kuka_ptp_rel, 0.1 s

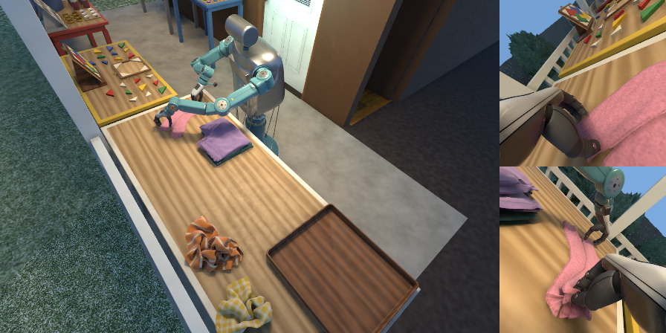R joints 64 27 -68 131 26 -100 67, 445 -51 849, 3 1 -100, 97 24 3, 0, tips 16 36 125, 22 50 126, 8 50 126. L joints 80 8 -58 48 58 -57 -5, 706 47 826, 2 -1 -100, -80 60 -2, 52, tips 15 -13 124, 21 -80 125, 4 -80 126. Torso joints 214. Base. Camera 820 1421 1970, -31 -56 -77, -90 44 4

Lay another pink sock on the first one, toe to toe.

L: PTP_REL {A1 -0.11, A2 0.06, A3 0.00, A4 0.02, A5 -0.01, A6 0.09, A7 -0.06}
L: GRIP(52.2)
